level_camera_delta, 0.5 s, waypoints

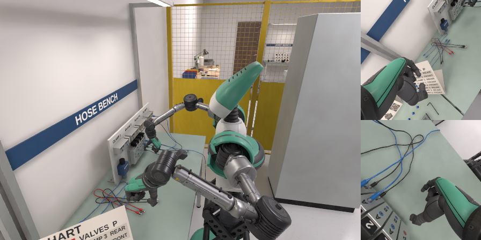R -212 766 1229, -51 85 11, 86 49 15, 48, tips 17 4 124, 15 89 125, 6 44 74, -10 40 66, -21 39 60. L -117 507 500, 0 100 0, 81 0 -59, 10, tips 17 -29 107, 18 -65 108, 6 -44 74, -10 -40 66, -21 -39 60. Base. Camera 886, 0 40 92, 100 1 0

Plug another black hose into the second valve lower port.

R517507372486561486501t499499501i501502500m500500500r500500500l500500500 L500500500500500500499t500500499i500500500m500500500r499500500l500499500 B500500500
